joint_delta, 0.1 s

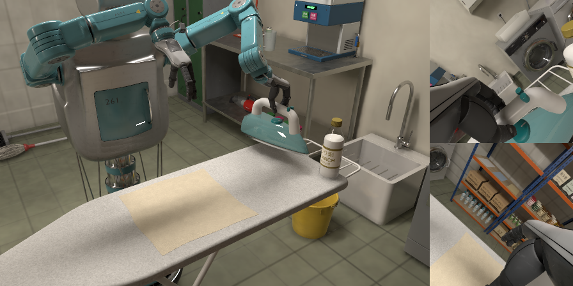R joints 123 5 -83 90 79 -96 84, 470 50 1207, 0 0 -100, 100 0 0, 96, tips 15 -12 123, 21 106 124, 4 106 125. L joints -38 133 34 104 85 -95 136, 466 434 1062, -1 9 -100, 5 -100 -9, 22, tips 16 -27 124, 21 -64 126, 5 -64 126. Torso joints 313. Camera 1356 -431 1564, -74 49 -46, 56 83 0

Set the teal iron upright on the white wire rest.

R500503500505500500502500 L537441459472453513421485t502473490i500519493m500509496
